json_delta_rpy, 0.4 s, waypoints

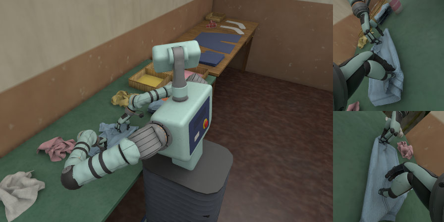R 441 -95 35, 0 0 -100, 57 82 0, 34, tips 12 16 104, 18 63 105, 3 63 106. L 440 91 28, 0 0 -100, -20 98 0, 0, tips 12 -32 105, 19 -43 106, 5 -37 103. Base. Camera -297 767 1016, 37 -71 -60, -88 -47 2

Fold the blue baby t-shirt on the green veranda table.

{"right": {"position": {"x": 2.9, "y": 0.5, "z": -3.3}, "rotation": {"roll": 0.0, "pitch": 0.1, "yaw": 8.9}, "grip": 0.44, "thumb": {"thumb_x": 0.1, "thumb_y": -1.0, "thumb_z": 0.3}, "index": {"index_x": -0.1, "index_y": 1.0, "index_z": 0.0}, "middle": {"middle_x": -0.1, "middle_y": 0.7, "middle_z": 0.0}}, "left": {"position": {"x": -0.1, "y": 0.1, "z": 0.0}, "thumb": {"thumb_x": 5.2, "thumb_y": -32.8, "thumb_z": -16.7}, "index": {"index_x": -4.1, "index_y": 22.2, "index_z": -12.1}, "middle": {"middle_x": -0.3, "middle_y": 5.5, "middle_z": -3.7}}, "base": {"forward": 0.0, "left": 0.1, "turn_left": 0.0}}
